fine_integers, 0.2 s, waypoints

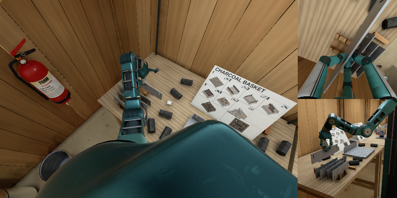R 487 -349 171, -1 0 -100, -17 99 0, 0, tips 0 -11 153, 5 3 151, -6 3 151. Base. Camera 87 -47 805, 38 -35 -86, -67 -74 0
48658,-34900,17119,2625,-31227,-20,0,0,-1137,15265,546,315,15127,-560,323,15134,0,0,0

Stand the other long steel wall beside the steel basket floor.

48232,-34869,17568,2626,-31282,13,2346,0,1354,13714,-2050,-1183,12932,2031,-1164,12921,-4325,0,0
